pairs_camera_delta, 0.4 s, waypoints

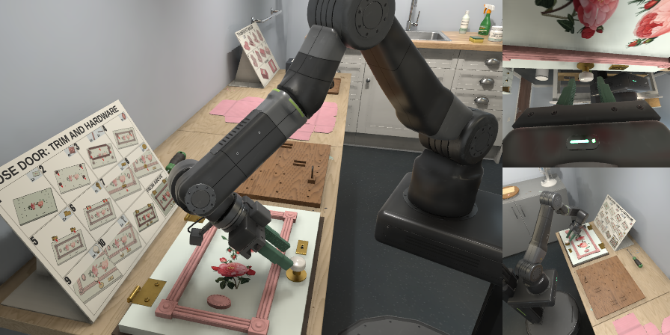R 61 163 739, 73 60 33, -2 -45 89, 41. Base. Camera 545, 0 -89 -46

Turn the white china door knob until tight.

position x=+19 y=-9 z=-4 rotation rx=-5.5 ry=-18.0 rz=+18.1 | base forward=+0 left=+0 turn_left=+0.0
